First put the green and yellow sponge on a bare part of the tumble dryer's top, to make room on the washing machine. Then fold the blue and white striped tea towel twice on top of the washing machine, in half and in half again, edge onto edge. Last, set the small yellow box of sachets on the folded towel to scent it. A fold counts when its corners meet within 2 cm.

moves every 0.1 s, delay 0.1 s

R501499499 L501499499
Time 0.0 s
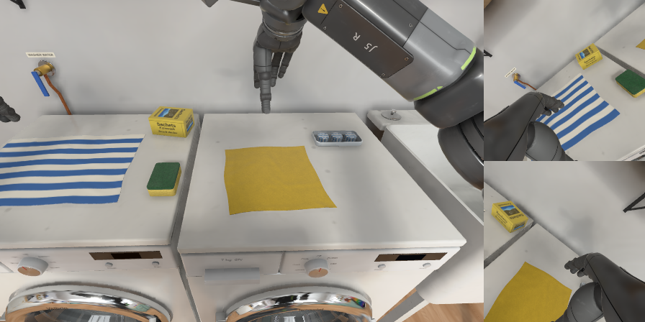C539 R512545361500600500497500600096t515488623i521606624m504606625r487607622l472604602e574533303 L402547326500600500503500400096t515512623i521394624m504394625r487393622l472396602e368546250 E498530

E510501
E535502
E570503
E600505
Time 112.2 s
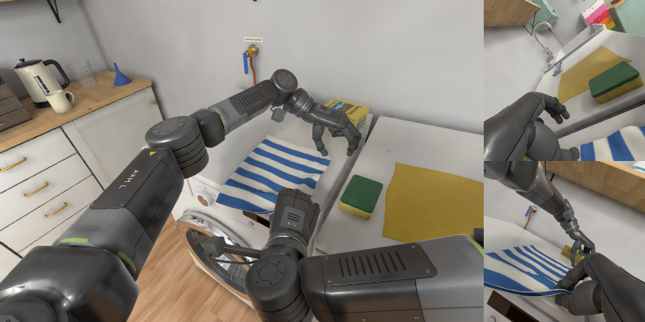C539 R514598330505579562538441571000t514539625i524550626m507551626r490543556l478542551e574548268 L554594373528595487413531539047t515484625i524422625m506422625r490460566l478461560e465558339 E536532

L460482504499490500500e451492502
L453482504499489500500e445492498
L449484503499488500500e443493494
L448487499499487500500
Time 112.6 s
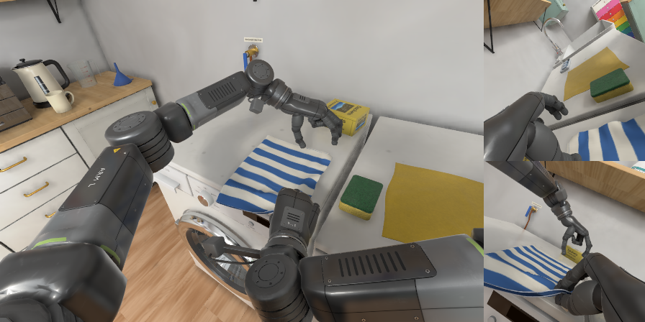C539 R514598330505578562538441571000t514539625i524550626m507551626r490543556l478542551e574548268 L539587375530595491409531527064t515493625i524413625m506413625r490460566l478461560e445555339 E536532

L447490494498486498500
L447494490496484497500
L447497486495484496500
L448499482496484496500
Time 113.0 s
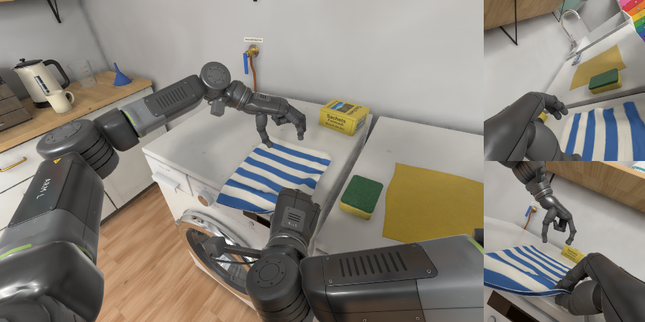C539 R514598330505578562538441571000t514539625i524550626m507551626r490543556l478542551e575548268 L517583374533594494406534506065t515493625i524413625m506413625r490460566l478461560e420554332 E536532

L451502477496484496500
L454504474496484495500
L458507470497484492500
L462509467498485490500
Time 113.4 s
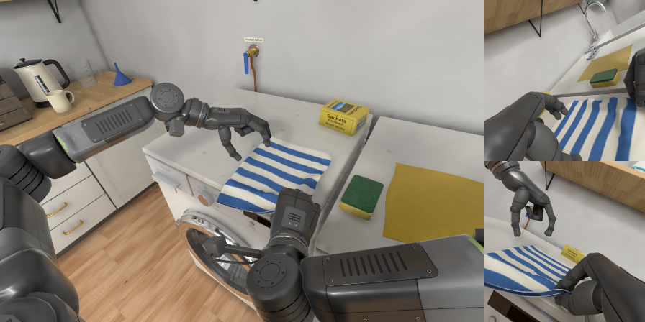C539 R514598331505578562538441571000t514539625i524550626m507551626r490543556l478542551e575549268 L497584366541591498410540482065t515493625i524413625m506413625r490460566l478461560e396554316 E536532

L466511464499485490500e462495442
L471513464499486490500e469500443
L480517471499488492500e479506455
L488521480499492494500e488512470
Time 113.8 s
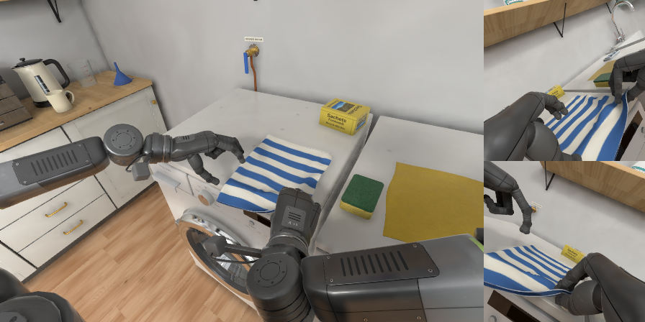C539 R514598331505579562538441572000t514539625i524550626m507551626r490543556l478542551e575548268 L483588352553584507423552463065t515493625i524413625m506413625r490460566l478461560e379552292 E536532

L496526489500495495500e495519485
L501529495501497496500e498523493
L504525497501498498500e500523498
L503521497500499499500e501519500
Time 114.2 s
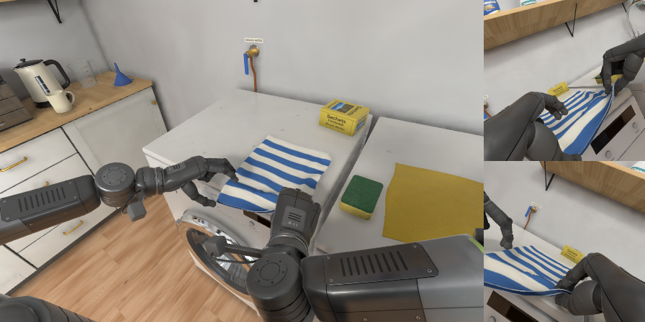C539 R515598331505578562538441571000t514539625i524550626m507551626r490543556l478542551e575548268 L480599347559579512432558456065t515493625i524413625m506413625r490460566l478461560e376560284 E536532

L502511498e501509500
hold
L501499499500500500500
hold
